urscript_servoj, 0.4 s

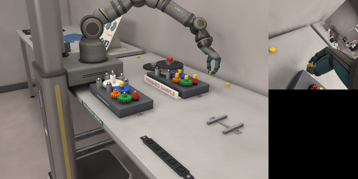R joints 17 52 -30 75 -15 39 71, 468 -399 100, 0 -1 -100, -6 -100 1, 9, tips 12 25 104, 18 48 106, 3 47 105. Torso joints 576. Base. Camera -381 -1094 457, 48 78 -40, 85 -53 0
servoj([0.2962, 0.9034, -0.5189, 1.3071, -0.2552, 0.6733, 1.2410])
rq_move(225)
set_thumb([0.012, 0.025, 0.104])
set_index([0.018, 0.048, 0.106])
set_middle([0.003, 0.047, 0.105])
set_torso([0.576])
set_base([0.000, 0.000, 0.0000])

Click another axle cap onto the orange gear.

servoj([0.3534, 0.5213, -0.5221, 1.7968, -0.3499, 0.3731, 0.9532])
rq_move(255)
set_thumb([0.014, 0.039, 0.100])
set_index([0.018, 0.038, 0.102])
set_middle([0.003, 0.044, 0.103])
